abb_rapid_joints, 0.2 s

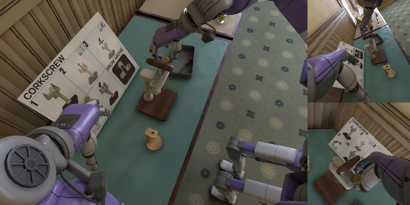R joints 141 37 -88 107 -102 73 -128, 552 -42 241, 0 0 -100, 93 37 0, 25, tips 15 27 124, 24 67 125, 6 66 125, -10 40 66. L joints 125 52 -47 74 103 -103 -33, 545 290 328, 0 0 -100, -46 89 0, 96, tips 15 12 123, 24 -105 124, 6 -106 125, -10 -40 66. Torso joints 306. Camera 375 329 702, 25 -40 -88, -87 -48 -3
T_ROB_R: MoveAbsJ [141.0,36.7,-88.0,106.8,-102.4,73.4,-127.7], vmax, fine, tool0;
T_ROB_R: g_MoveTo 24.6;
T_ROB_R: Set_thumb [14.8,27.1,124.2];
T_ROB_R: Set_index [24.0,67.1,125.2];
T_ROB_R: Set_middle [6.5,66.2,125.1];
T_ROB_R: Set_ring [-10.0,40.3,65.8];
T_ROB_L: MoveAbsJ [125.4,52.4,-47.2,74.3,102.8,-102.9,-33.1], vmax, fine, tool0;
T_ROB_L: g_MoveTo 96.0;
T_ROB_L: Set_thumb [14.9,12.1,123.0];
T_ROB_L: Set_index [23.9,-105.4,124.4];
T_ROB_L: Set_middle [6.4,-106.0,125.4];
T_ROB_L: Set_ring [-10.1,-40.4,66.1];
Set_torso [305.5];

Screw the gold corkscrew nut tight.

T_ROB_R: g_MoveTo 16.7;
T_ROB_R: Set_thumb [14.8,30.3,124.2];
T_ROB_R: Set_index [24.0,63.1,125.1];
T_ROB_R: Set_middle [6.5,61.3,125.1];
T_ROB_R: Set_ring [-9.9,40.4,65.9];
T_ROB_L: Set_thumb [14.7,12.6,123.4];
T_ROB_L: Set_index [23.8,-105.7,124.7];
T_ROB_L: Set_middle [6.3,-106.0,125.4];
T_ROB_L: Set_ring [-10.1,-40.4,66.2];
